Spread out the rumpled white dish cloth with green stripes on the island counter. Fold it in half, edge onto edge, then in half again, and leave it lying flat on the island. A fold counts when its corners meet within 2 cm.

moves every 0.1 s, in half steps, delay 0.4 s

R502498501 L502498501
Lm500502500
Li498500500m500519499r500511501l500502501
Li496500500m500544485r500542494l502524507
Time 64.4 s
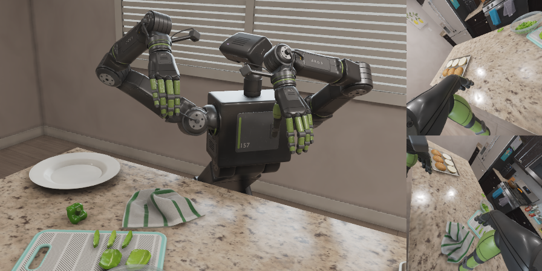C520 R479576515500600500526500404096t515488623i521606624m504606625r487607622l472604602e428567586 L553595503500600500475500597096t515512623i521394624m504394625r487393622l472396602e615565559

Li495500500m501554462r502563467l506554496
Lm502539457r503549448l507560468
Li498500500m502516471r502521458l505536455
Ll501510466
Lm500501494
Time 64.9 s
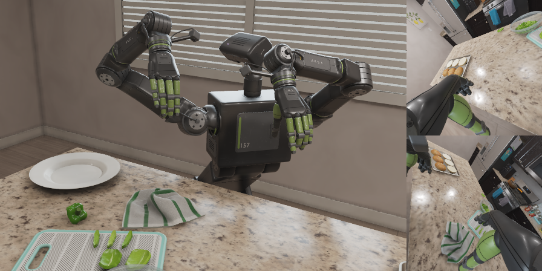C520 R479576515500600500526500404096t515488623i521606624m504606625r487607622l472604602e428567586 L553595503500600500475500597085t515512623i518395624m504430616r487425619l473413608e615565559

Lm500500495r500500498l500498495
Rm500498500 Lr500500498l500499497
Ri498500500m500481499r500489501l500498501 Lr500500498l501500498
Ri496500500m500456485r500458494l502476507 Lr500500498
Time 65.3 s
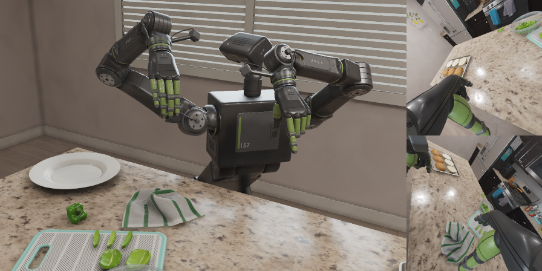C520 R479576515500600500526500404096t515488623i521606624m504606625r487607622l472604602e428567586 L553595503500600500475500597072t515512623i515395624m506456579r490461570l478462564e615565559

Ri495500500m502446462r502437467l506446496
Rm502461457r503451448l507440468
Ri498500500m502484471r502479458l505464455 Lr500499499
Rl501490466
